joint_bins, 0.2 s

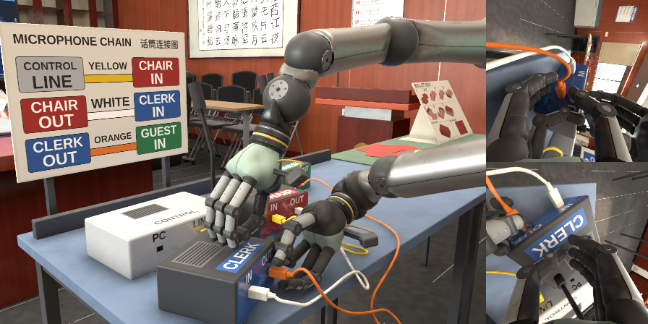R joints 92 3 -105 38 -53 4 105, 814 -39 876, 46 19 -87, 79 37 49, 3, tips 0 -11 144, 23 10 147, 0 10 147, -23 10 147. L joints 67 -5 -98 56 -16 -89 -57, 738 -13 832, 84 46 -29, 27 12 96, 27, tips 0 10 144, 23 -23 147, 0 -35 149, -23 20 112. Torso joints 660. Base. Camera 977 561 1135, -28 -93 -22, -96 29 0

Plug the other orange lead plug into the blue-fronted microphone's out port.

128 128 128 128 128 128 128 31 128 128 128 128 128 128 128 128 128 128 128 128 128 128 128 128 128 128 128 38 128 126 127 128 128 128 128 130 128 128 129 128 128 128 128 128
